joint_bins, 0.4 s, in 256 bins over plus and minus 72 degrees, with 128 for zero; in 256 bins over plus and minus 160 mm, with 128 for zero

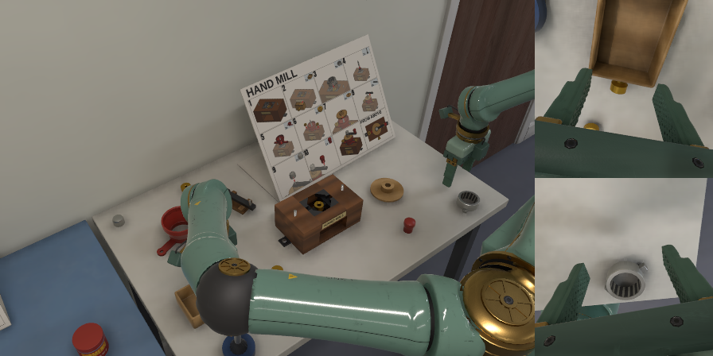R joints 98 63 -110 120 104 -86 83, 407 -287 864, 0 0 -100, 2 -100 0, 74. L joints 106 49 -118 84 121 -80 139, 542 345 877, 0 0 -100, 100 -9 0, 62. Torso joints 297. Base. Camera -11 649 1731, 57 -45 -69, -64 -77 -2

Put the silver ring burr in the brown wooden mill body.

127 134 126 144 121 126 139 172 119 122 128 126 121 137 131 104 128 128 128 128
